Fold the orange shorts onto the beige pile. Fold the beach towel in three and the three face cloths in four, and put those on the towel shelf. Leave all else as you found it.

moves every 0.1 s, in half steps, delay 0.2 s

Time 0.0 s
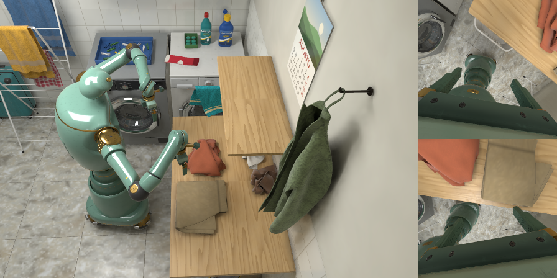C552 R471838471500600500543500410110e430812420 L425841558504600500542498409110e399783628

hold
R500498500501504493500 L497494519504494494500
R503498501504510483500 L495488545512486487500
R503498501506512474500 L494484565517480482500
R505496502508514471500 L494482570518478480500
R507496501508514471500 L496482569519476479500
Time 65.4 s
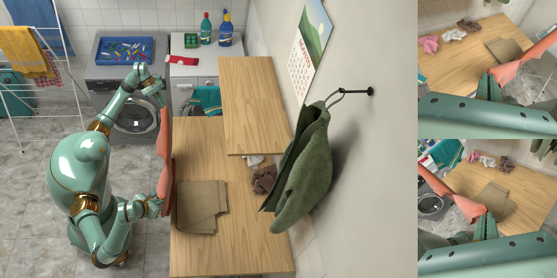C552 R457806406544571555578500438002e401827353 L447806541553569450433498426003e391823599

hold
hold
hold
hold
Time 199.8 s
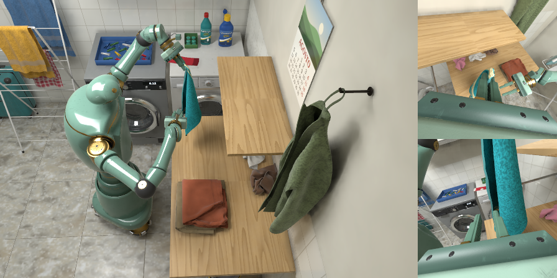C552 R466814541505534594600499495026e437807421 L477761562564565459446499416003e417766636

Re494490500 Le497488510
Re494488502 Le496486510
Re492486501 Le496484510
R500500500e492484501 Le496482512
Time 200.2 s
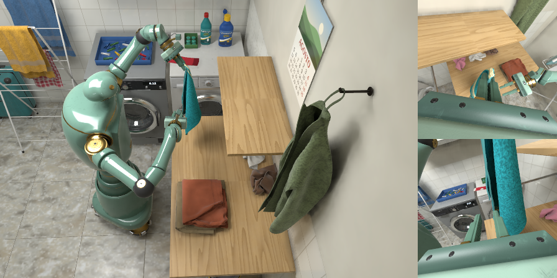C552 R466815541505534594600499495026e436805421 L477761562564565459446499416003e416764637

Re490482502 Le496482512
Re491482504 Le495480513
Re491482504 Le494480511
Re491484504 Le496482510
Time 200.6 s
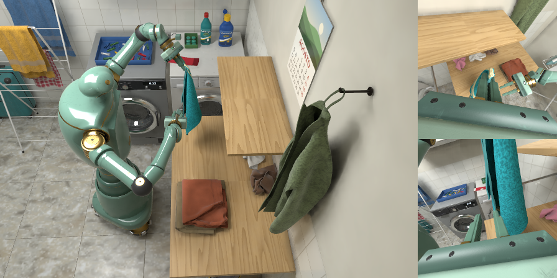C552 R466815541505534594600499495026e434801422 L477761562564565459446499416003e415759640

Re491484504 Le496480510
Re491482504 Le494478511
Re491484504 Le496480510
Re491484504 Le496480510
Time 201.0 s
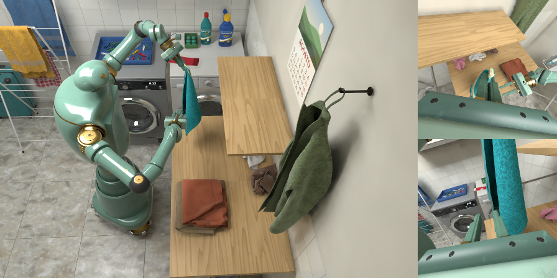C552 R466815541505534594600499495026e432798422 L477761562564565459446499416003e414755642

Re491484504 Le495480509
Re491484504 Le495480509
Re492484506 Le497480508
Re490484506 Le497480508
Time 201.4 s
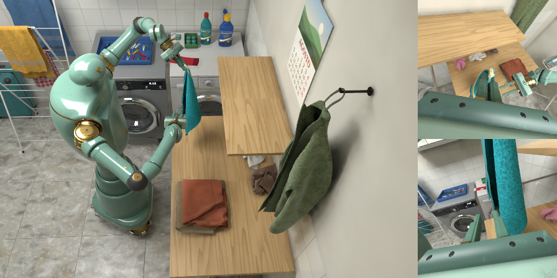C552 R466815541505534594600499495026e430795423 L477761562564565459446499416003e413751644

Re490484506 Le497478508
Re490484506 Le497478508
Re490484506 Le497478508
Re490482506 Le497478508
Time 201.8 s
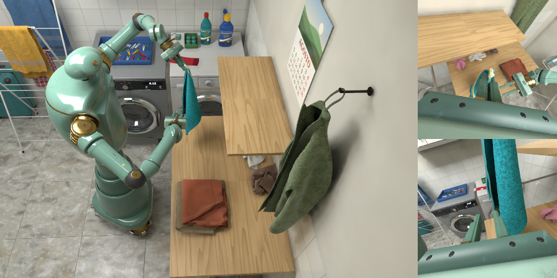C552 R466815541505534594600499495026e428792425 L477761562564565459446499416003e412746645

R498498501e492484506 L497498499e498482505
Re493488505 Le498486505
Re495490504 L498498501e497488503
Re495490504 Le497490503
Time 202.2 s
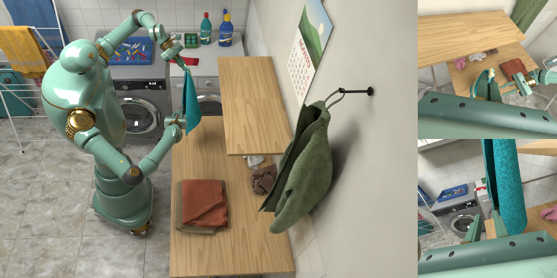C552 R466815541505534594600499495026e426789426 L476761562564565459446499416003e412742647

hold
Re496494502 Le498494501
R499498498 L499496498
hold
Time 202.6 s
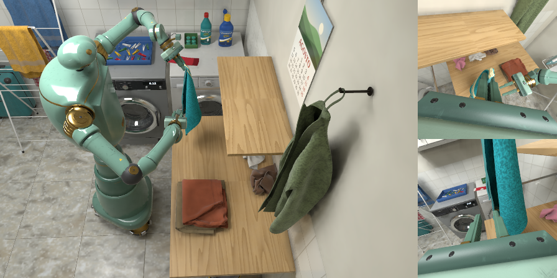C552 R466815541505534594600499495026e425787427 L476761562564565458446499416003e412740647

hold
L498498501
hold
R498498501
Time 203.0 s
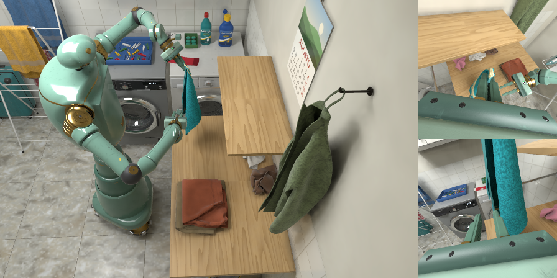C552 R466815540505534594600499495026e425786427 L476761562564565459446499416003e412739647

hold
hold
R496502491500504500504 L501500502500492506500
R493504483498506501503 L502502504500482515500
R492506480498506501500 L501502502501478519500
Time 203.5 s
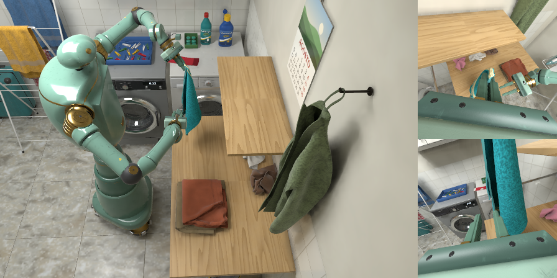C552 R466815540505534594600499494026e424786426 L476761562564565459447499415003e412738647

R492504480500508500500 L499502503502478521500
R493504479498508501500 L502502504501478519500
R493504479498508501503 L502504506499478520500
R492506480498506501500 L500504504499478520500
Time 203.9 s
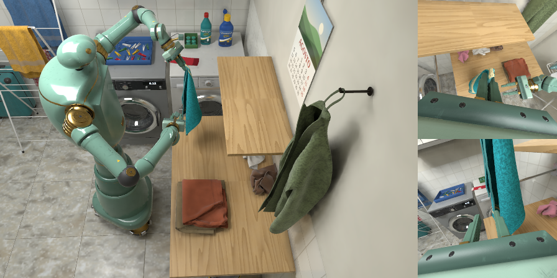C552 R465816537510535593599500490029e422785423 L477761563560573468459494409003e414734643

R492506482498506501500 L499502503501478519500
R492504482498508501500 L499502503501478519500
R492506480498508501503 L499502503502476521500
R492506480498508501500 L500502504502476521500
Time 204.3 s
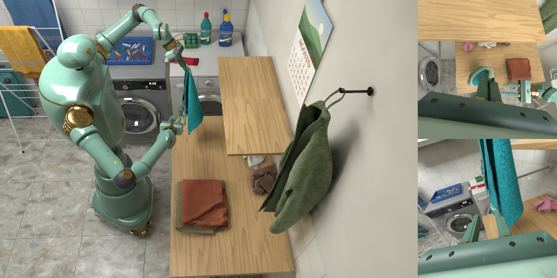C552 R464817533514536592599500485032e419784419 L477762563554581477475489404003e416729638

R492506480500506500500 L499500503501478519500
R493506479497506499500 L499502503501478519500
R492506480497508499503 L499502503501476519500
R492504480498508501500 L499500503501476519500
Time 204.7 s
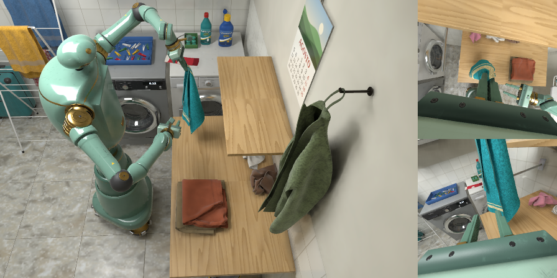C552 R462819528520537591598500479035e416781415 L477762564544589486493488401003e418724632

R493506479498508501500 L497500503501478519500
R493506479498506501500e493478488 L497502503499478520500
R494506481498506501503e493480488 L499502503499476520500
R494508481498508501500e494480490 L499500503501478519500
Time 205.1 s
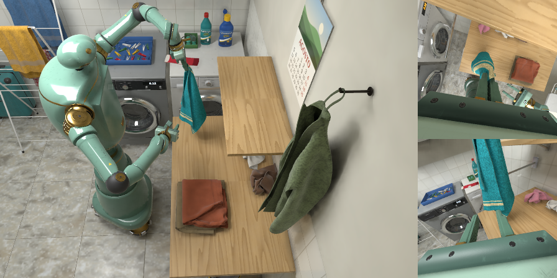C552 R461820524525538589596500473038e414778412 L477763564533594493512489401003e419720626

R492508480498508501500 L499502503501478519500
R493506479497508499500 L499502503501478519500
R492506480498506501503 L498502501501478519500
R492504480500506500500e477508486 L498500501501478519500
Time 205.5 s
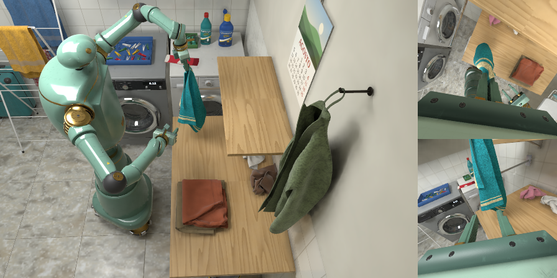C552 R460822519529540587595500468041e412773409 L478763564519598497529492405003e421718620

R492504480498508501500e468524485 L498500501501478517500
R495504487 L498498501500486511500
hold
hold
